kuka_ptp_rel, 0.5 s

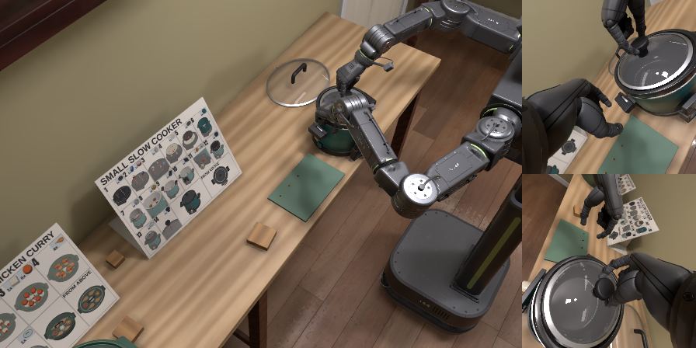R joints 100 -1 -90 71 90 -57 14, 528 186 210, 0 -1 -100, 49 87 0, 10, tips -3 23 105, 28 54 105, 5 37 58, -9 35 52, -18 34 46. L joints 83 79 -72 110 89 -64 7, 503 331 200, 0 -1 -100, -91 42 0, 22, tips 13 -15 105, 13 -63 105, 5 -36 62, -8 -34 55, -18 -33 50. Torso joints 732. Base. Camera 31 1332 1399, 36 -49 -80, -81 -59 0

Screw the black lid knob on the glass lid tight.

R: PTP_REL {A1 0.05, A2 0.07, A3 -0.01, A4 0.19, A5 -0.05, A6 0.00, A7 0.14}
R: GRIP(2.9)
R: SET_thumb({thumb_x 6.7, thumb_y -1.4, thumb_z -2.7})
R: SET_index({index_x -3.5, index_y 1.7, index_z -0.3})
L: PTP_REL {A1 0.02, A2 0.08, A3 0.02, A4 0.14, A5 0.00, A6 -0.01, A7 0.06}
